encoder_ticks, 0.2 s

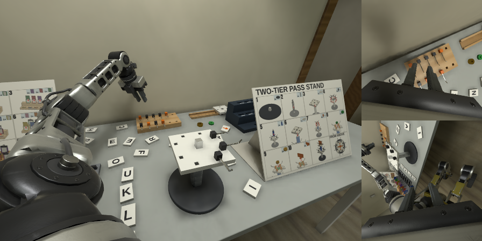R joints 128 63 -102 120 -31 69 40, 304 -107 1012, -17 68 -71, 18 -69 -71, 36. L joints 46 81 -16 59 73 -87 0, 406 698 903, 40 14 -90, 48 -87 8, 26. Torso joints 257. Base. Head 48 29. Camera 101 68 1156, 58 65 -49, 74 -67 0
3502,2764,883,3414,1693,2837,2500,36,2576,2973,1863,2722,2875,1053,2051,26,257,0,0,2048,2595,2378

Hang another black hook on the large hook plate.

3502,2764,883,3414,1693,2837,2500,36,2728,2828,1796,2629,2670,1026,2215,26,257,0,0,2048,2595,2379
